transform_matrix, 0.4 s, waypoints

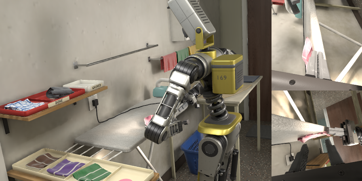R 307 -176 926, 34 85 -41, -93 37 0, 40. L 311 -21 884, 68 -69 -24, -4 29 -95, 1. Base. Camera -522 1469 1513, 55 -80 -24, -83 -54 -10
right matrix: -0.148 -0.929 0.339 0.307 -0.378 0.370 0.849 -0.176 -0.914 -0.003 -0.406 0.926; gripper: 0.040
left matrix: -0.735 -0.042 0.676 0.311 -0.656 0.295 -0.695 -0.021 -0.170 -0.955 -0.244 0.884; gripper: 0.001
base: 0.000 0.000 0.000

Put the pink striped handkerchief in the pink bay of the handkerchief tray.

left matrix: -0.734 -0.043 0.678 0.308 -0.657 0.295 -0.693 -0.021 -0.170 -0.954 -0.245 0.885; gripper: 0.000
